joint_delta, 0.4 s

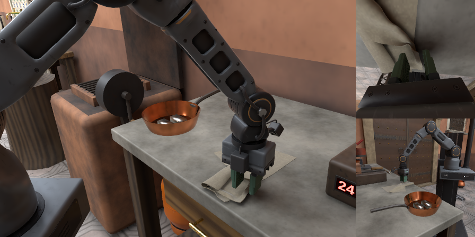R joints 63 46 97 4 38 -37, 283 -421 30, 3 4 -100, -49 -87 -5, 30. Torso joints 513. Camera -303 -389 452, 90 16 -41, 14 -99 -8

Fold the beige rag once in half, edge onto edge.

R501520495504485495500
